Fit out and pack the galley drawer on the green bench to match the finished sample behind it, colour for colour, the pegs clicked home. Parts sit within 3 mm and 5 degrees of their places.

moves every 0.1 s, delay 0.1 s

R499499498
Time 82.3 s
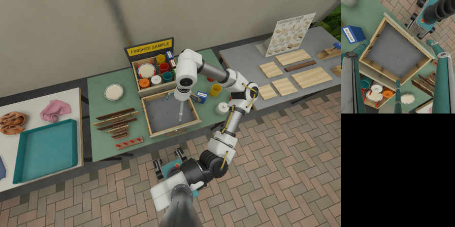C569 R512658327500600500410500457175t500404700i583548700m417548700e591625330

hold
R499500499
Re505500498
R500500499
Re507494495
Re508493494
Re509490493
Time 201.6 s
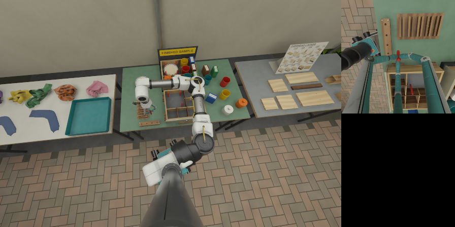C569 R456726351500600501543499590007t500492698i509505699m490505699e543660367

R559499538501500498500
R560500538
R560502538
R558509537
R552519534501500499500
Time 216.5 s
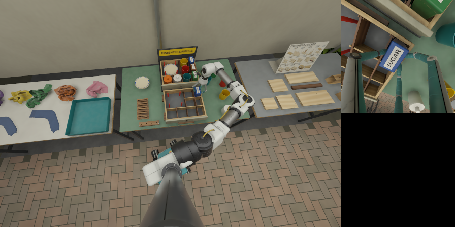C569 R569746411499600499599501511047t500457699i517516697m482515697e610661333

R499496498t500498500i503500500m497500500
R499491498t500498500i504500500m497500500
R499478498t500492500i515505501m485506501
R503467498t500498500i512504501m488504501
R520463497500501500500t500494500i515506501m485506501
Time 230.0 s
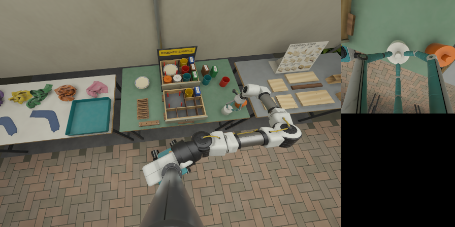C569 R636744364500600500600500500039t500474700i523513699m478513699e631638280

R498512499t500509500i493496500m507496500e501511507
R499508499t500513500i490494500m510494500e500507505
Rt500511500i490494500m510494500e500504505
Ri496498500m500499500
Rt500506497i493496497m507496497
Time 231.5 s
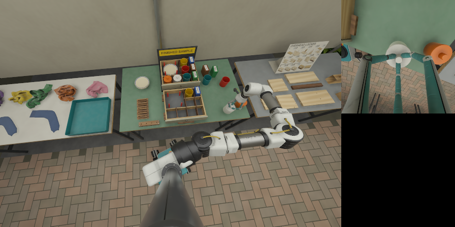C569 R636738364500600500600500500017t500487698i513508699m486509699e630636278

hold
hold
hold
R497486500
R493473499
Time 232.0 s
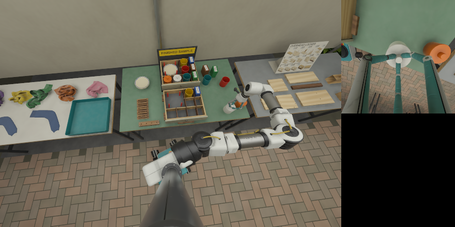C569 R636737364500600500600500500017t500488698i513508699m486509699e631637277

R480462498
R464459497
R448467495500500499500t500525490m537480481
R437477494
R431488493e499499507
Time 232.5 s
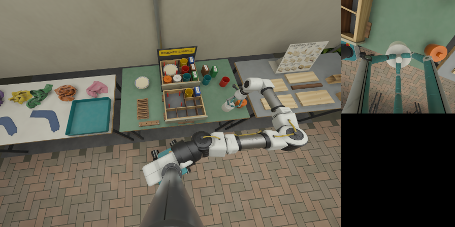C569 R625724363501600501600499500017t500488698i513508699m486509699e630633275

R429494493e500504511
R428498494i464480481
R427499494500500500500
R428500493
R428499493
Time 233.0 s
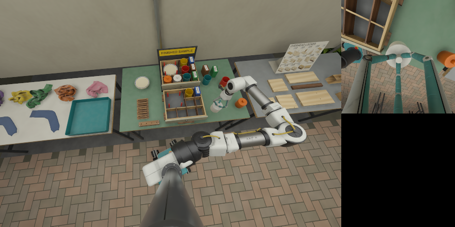C569 R596722361502600501600498500017t500488698i513508699m486509699e630633279

R429499493500500500500
R428498493e494519542
R428498492e493522544
R428497492e490528549
R428497491500500500500
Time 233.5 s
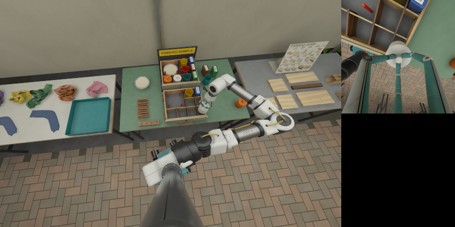C569 R568722359502600500600498500017t500488698i513508699m486509699e629638294

R428497491
R428499491
R429500492t500524491i463481481m537480481
R431504493
R437508493
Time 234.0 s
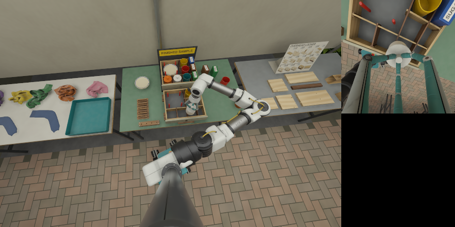C569 R540723356502600500600498500017t500488698i513509699m486509699e620652318

R453514494500500499500
R470517495
R486514497
hold
hold
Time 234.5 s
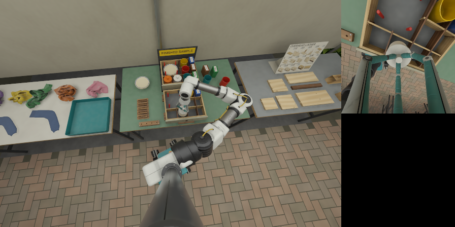C569 R525729355503600500600497500017t500488698i513509699m486509699e608663335

Rm538480480
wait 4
R500498498
hold
hold
hold
R499506498501500500500t500523491i463481480m539481480
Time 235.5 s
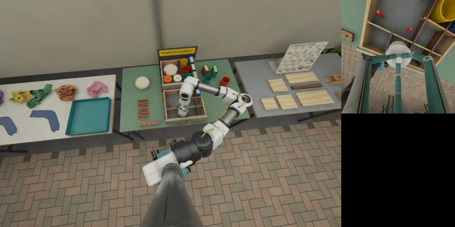C569 R525729355503600500600497499017t500488698i513509699m486509699e608663335

R500515499
R500526499
R501532500
R500532499
R500529499
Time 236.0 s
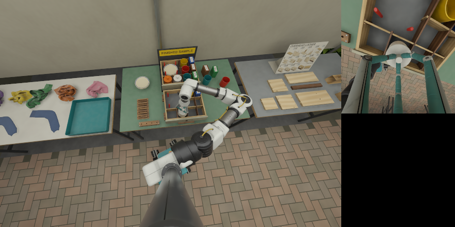C569 R525736355503600501600497499017t500488698i513509699m486509699e608664334

R499522499
R499516499
R499509499
hold
hold
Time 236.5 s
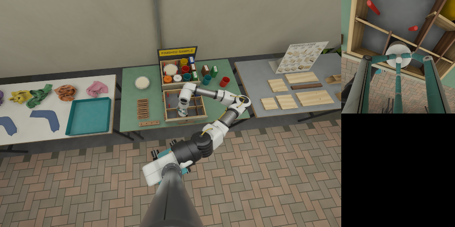C569 R525746355503600501600497499017t500488698i513509699m486509699e608667334

hold
R499499499
R498498500t499522492m538482481
R498499501
R498500501t500517495i471486487m530486487
R499501500t500506498i490495496m510495496
Rt500499500i501500500m499500500
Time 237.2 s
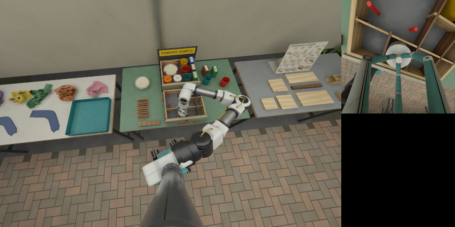C569 R525746356503600501600497500017t500488698i513509699m486509699e608667334

Rt500499500i501500500m499500500
R499499499t500498500i501501500m499501500
R499496499t500498500i501501500m499501500
R500491499t500494500i504502500m496502500
R502480500t500493500i504502500m496502500
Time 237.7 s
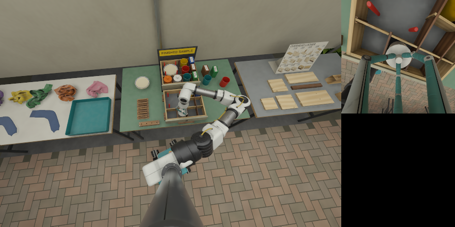C569 R525746356503600501600497499023t500485699i516510699m483511699e608667334

R508470501t500496500i502500500m498501500
R525469504t500494501i504502500m496502500
R544475506m498501500
R560485509
R568492511
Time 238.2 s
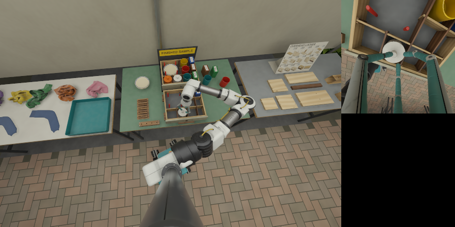C569 R532737357503600501600497499038t500475699i522513699m478513699e613661329

R571497512
R572499513500500501500e527462444
R572500512e521465447
R571499512
R570499511
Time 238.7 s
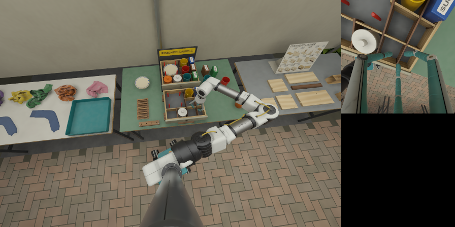C569 R559736362502600501600498500039t500474700i523513699m478514699e625645307

R569498512
R570499512
R570499513500500500500e505488475
R571499512
R571497513
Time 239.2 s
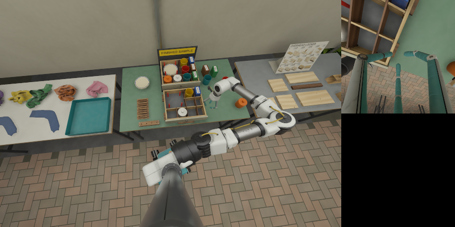C569 R588735367502600500600498500039t500474700i523513699m478514699e628635293

R572497512
R571497512
R571498512e501504498
R571498512501500500500e501507501
R571498511e501511506
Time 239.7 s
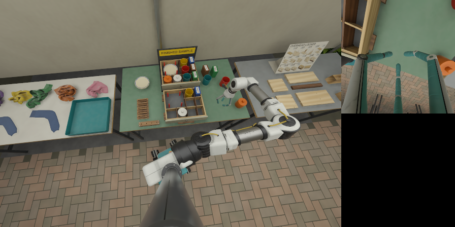C569 R619735373501600500600499500039t500474700i523513699m478514699e629634288

R570498511500500500500e500512511
R570498510500500500500e499514516
R571498510e498517521
R572498511
R572500511
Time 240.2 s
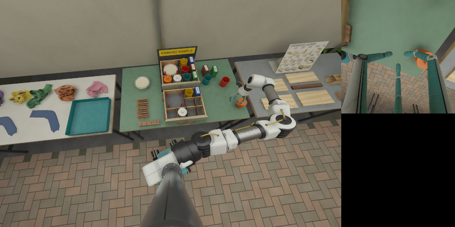C569 R645735377500600500600500500039t500474700i523513699m478514699e629638291

R568505510
R560510509
R543515507500500499500
R527518505
R512514502
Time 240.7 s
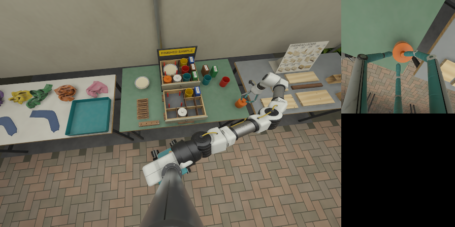C569 R672738381499600500600501499039t500474700i523513699m478514699e626647304

hold
hold
hold
hold
R497505497
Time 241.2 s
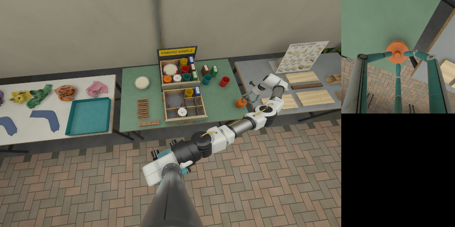C569 R675742382500600500600500500039t500474700i523513699m478514699e624650308

R496511497
R495516497
R496516499t500503500i498499500m502498500
R497513498t500508500i493496500m507496500
R498508498t500512500i490494500m510494500
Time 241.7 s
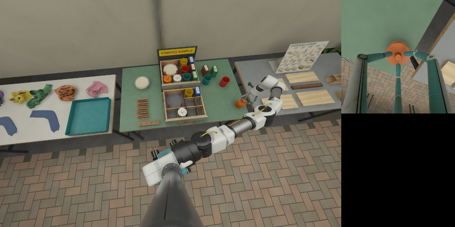C569 R674747382500600500600500500038t500475700i522513699m478513699e624650308

R497504498t500511500i490494500m510494500
Rt500504499i496497499m505497499
Rt500513495i484490493m516490493
R498499498t500523489i471483485m529483485
R498494498t500527488i467480482m533481482
